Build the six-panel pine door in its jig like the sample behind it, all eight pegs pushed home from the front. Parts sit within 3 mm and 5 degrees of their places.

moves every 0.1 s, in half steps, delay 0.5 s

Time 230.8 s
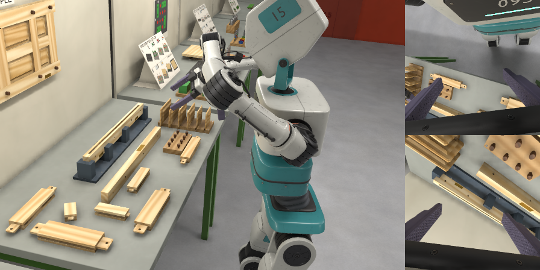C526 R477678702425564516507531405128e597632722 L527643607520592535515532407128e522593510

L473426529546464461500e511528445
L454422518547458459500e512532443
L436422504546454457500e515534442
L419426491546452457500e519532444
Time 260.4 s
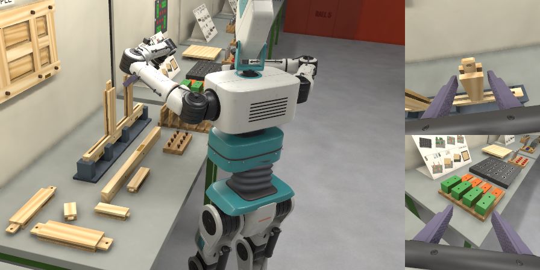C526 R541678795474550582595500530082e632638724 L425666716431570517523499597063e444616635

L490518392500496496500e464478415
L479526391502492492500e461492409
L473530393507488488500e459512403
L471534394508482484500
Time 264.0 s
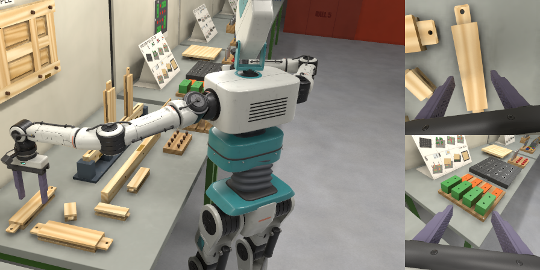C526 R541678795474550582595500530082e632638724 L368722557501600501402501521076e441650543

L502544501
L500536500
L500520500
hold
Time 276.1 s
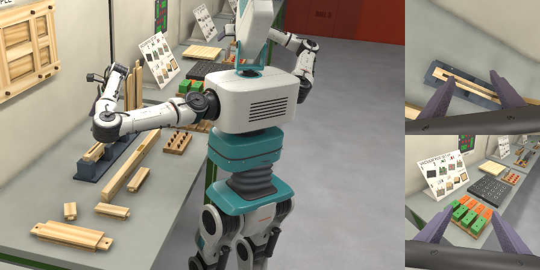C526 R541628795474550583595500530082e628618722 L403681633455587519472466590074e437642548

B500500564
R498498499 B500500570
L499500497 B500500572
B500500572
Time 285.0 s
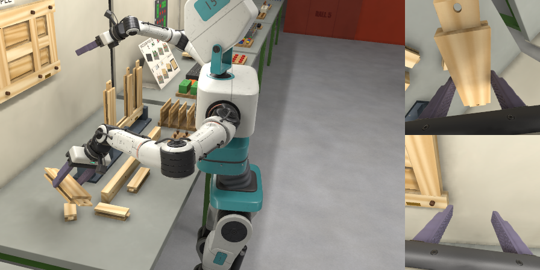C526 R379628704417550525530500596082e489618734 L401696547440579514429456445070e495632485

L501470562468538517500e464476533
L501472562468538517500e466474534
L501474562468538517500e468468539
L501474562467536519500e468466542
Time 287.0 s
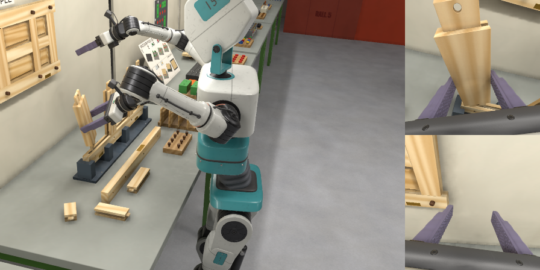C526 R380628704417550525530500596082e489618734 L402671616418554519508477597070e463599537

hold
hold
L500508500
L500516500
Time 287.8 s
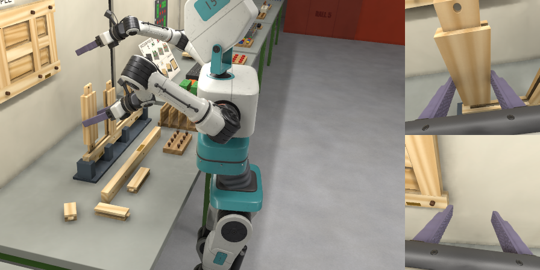C526 R380628704417550525530500596082e489618734 L403673624416549521524500597070e462597548

L500534500
L501526498
L501512498
L502504501
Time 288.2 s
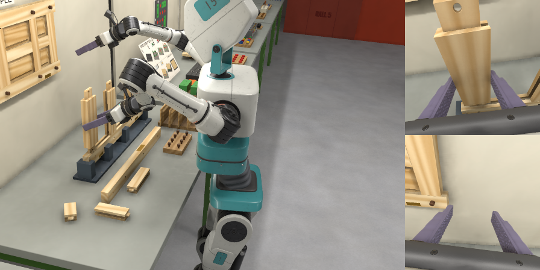C526 R380628704417550525530500596082e489618734 L403678623415549521524500597070e461599549

hold
hold
L500502500499500497522
hold
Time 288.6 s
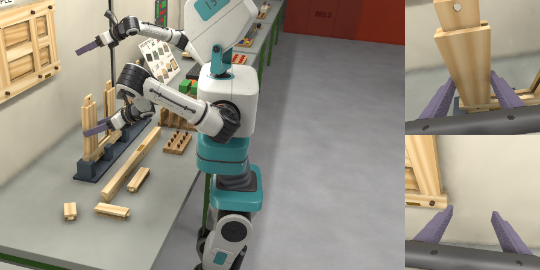C526 R380628704417550525530500596082e489618734 L403684623415549521524500597070e458604551

L502502501500500500500
hold
hold
hold
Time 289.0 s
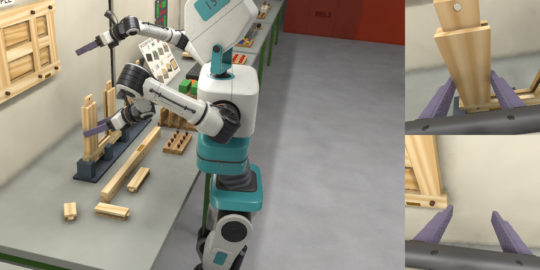C526 R380628704417550525530500596082e489618734 L403684623415549521524500597070e458604551

R520502501496502498500 L512492495
R555508502488506496500 L535478489e514474494
R584512509481510492500 L550468488
R598520516476512489500 L551468489
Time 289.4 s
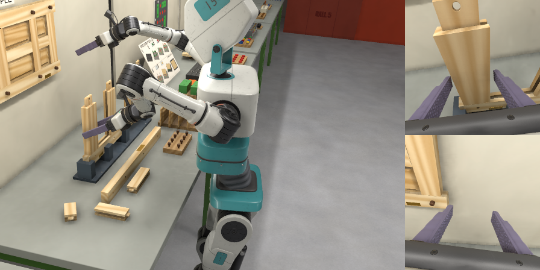C526 R380628704417550525530500596082e489618734 L403685624416549520524500597092e458604551

R600530522474514489500 L537478490
R599536526474518486500 L516490495
R598538530472520485500
R596542533472520485500
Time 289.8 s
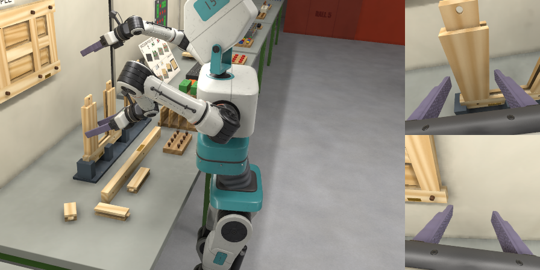C526 R387629704419553525532505594082e491619736 L408682622416549521524500597092e459602550

R597546536473520483500
R594548537473522483500
R590550539474524484500
R589552541475524482500
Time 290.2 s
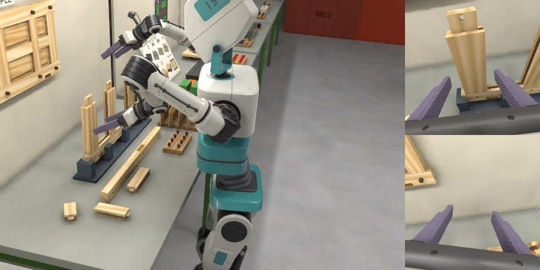C526 R409635710427564522544520587082e503623744 L414678621416549521524500597092e462598549

R588552543475526482467
R587552544475528482500
R586556544476528481460
R583556544478528481460
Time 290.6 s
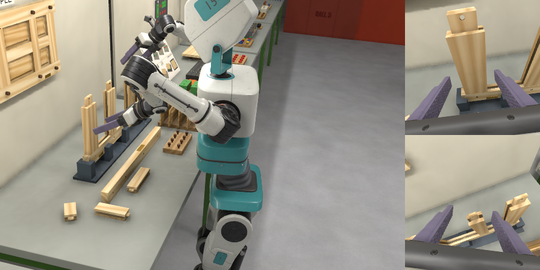C526 R432647719439577519562532572082e522631751 L414678621416549521524500597092e462598549

R580558545479528480460e564534491
R579560547479530480471e558534488
R576560550481532481500
R574562549484532480500
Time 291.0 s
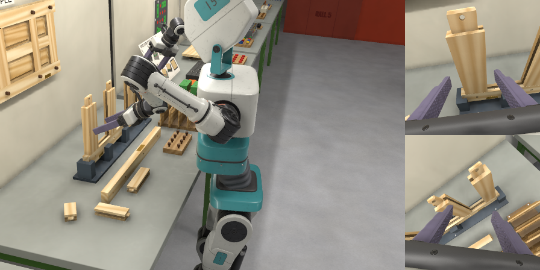C526 R449657727450586515577535554082e535636753 L414678621416550521524500597092e462598549

R573566550485532478500
R568568550486532479500
R561570551489534478500e534510487
R555574550489534478500e521506491
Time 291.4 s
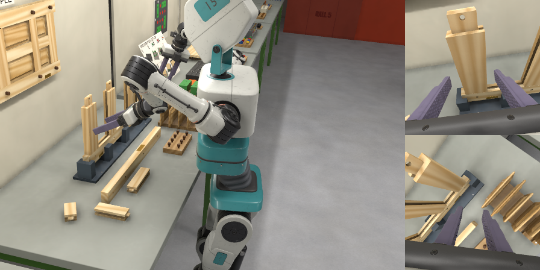C526 R467670737466594510591530529042e550643751 L414678621416549521524500597092e462598549

R545574547491532479500e512498495
R530570541494528481500e502490501
R516552529498520487500e496494503
R507524513
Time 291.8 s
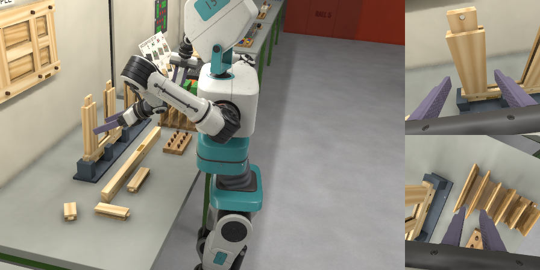C526 R482685749483598505599517503030e562647748 L414678621416549521524500597092e462598549

R501504503501502498500
hold
hold
R498514499500500500500
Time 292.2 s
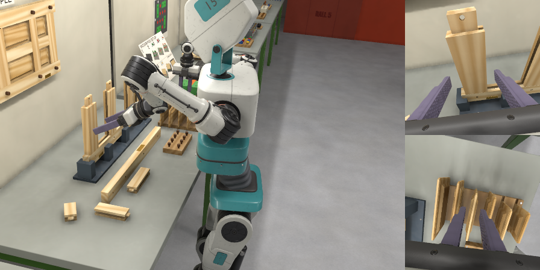C526 R491701759499600500598501478030e565647747 L414678621416550520524500597092e462598549

R497528496500502500500
R499532497
R501528498
R500516500
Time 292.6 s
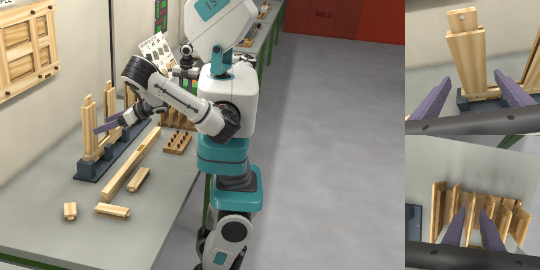C526 R491702759500600500597500477030e564647747 L414678621416549520524500597092e462598549

R500504500
hold
R500500500500500500470
hold
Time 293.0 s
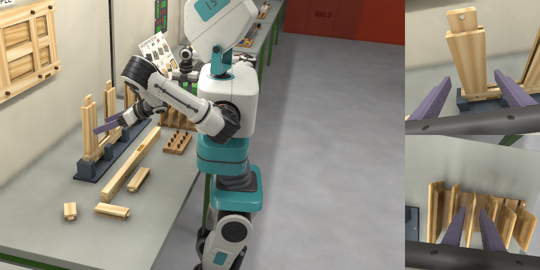C526 R491708759500600500597500476030e565647747 L414678621416549520524500597092e462598549

hold
hold
hold
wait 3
R500496500
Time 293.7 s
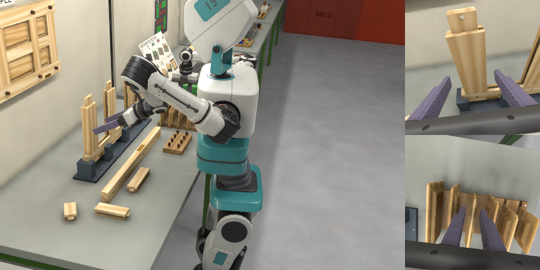C526 R491709759500600500597500476013e565646747 L414678621416549520524500597092e462598549

R500480500
R498462499
R498446499
R500434500
R500426500
R500422500e485482508
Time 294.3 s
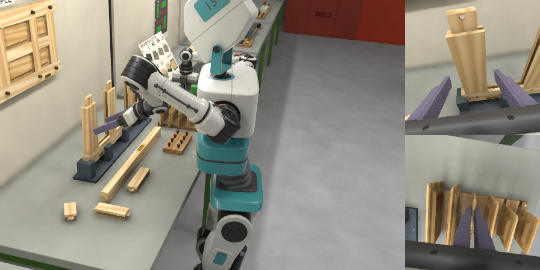C526 R491708759500600500597500476007e565646747 L414678621416549520524500597092e462598549

R500428500e485472508
R500442500e487472507
R500468500e491484504
R500490500e497494501
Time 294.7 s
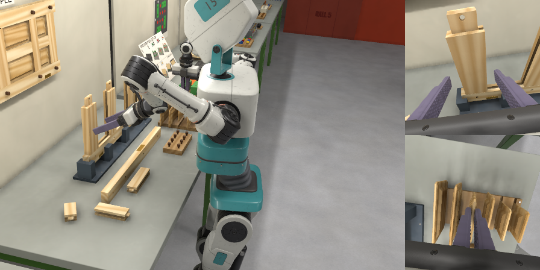C526 R491697759500600500597500476007e564646747 L414678621416549520524500597092e462598549

hold
hold
hold
hold
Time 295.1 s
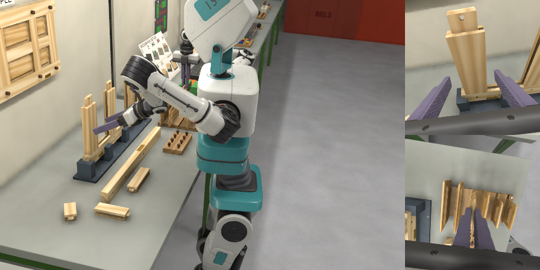C526 R491682759500600500597500476007e561641749 L414678621416549520524500597092e462597549

R486468488499498502500 L505486466509488491500
R471434473499498506500 L506474429518476483500
R459420458501496512500 L507476406525472479500
R452422449500494516500 L507486397525470479500
R448428440499492520500e469470506 L507492395525466479500e546504397
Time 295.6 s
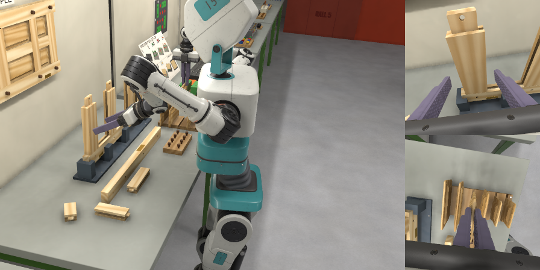C526 R491681759500600500597500476007e560640749 L414678621416549520524500597092e462597549

R445432434499490522500e468480505 L507494395524466481500e553510401
R443438429497490526500 L507498393523466483500e554520404
R443442424497490528500 L507500393520464484500
R442448421497490526500 L507502393520464484500e555546414
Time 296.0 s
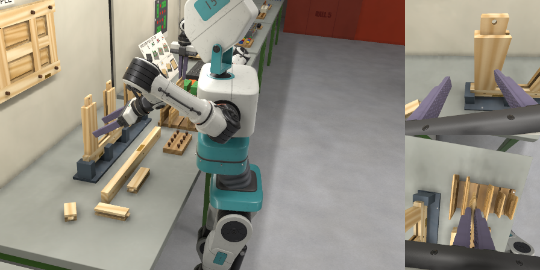C526 R486669753495600500597505478007e554639751 L415674608418556515509487599092e466596534

R441452419497490526500 L509504394519464485500e557562415
R442454414498490524500 L510506392519462485500
R443458415498492524500 L510508392516462486500e558562438
R443462415498494521500 L510508392516462488500e557566449
